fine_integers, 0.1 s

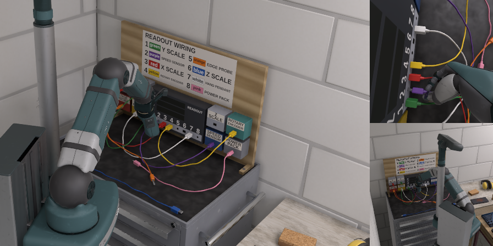R 133 692 61, -23 80 -55, 38 -44 -81, 0, tips 14 31 125, 21 43 117, 5 40 64. Base. Camera 471 -1155 1118, -10 87 -48, 99 15 6
13328,69193,6129,-20781,-5594,223,0,1445,3103,12541,2055,4344,11699,506,3993,6379,0,0,0

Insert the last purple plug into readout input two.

13464,69474,6308,-20762,-5570,225,0,2011,3865,12389,1935,3362,11037,503,3953,6436,2,1,3
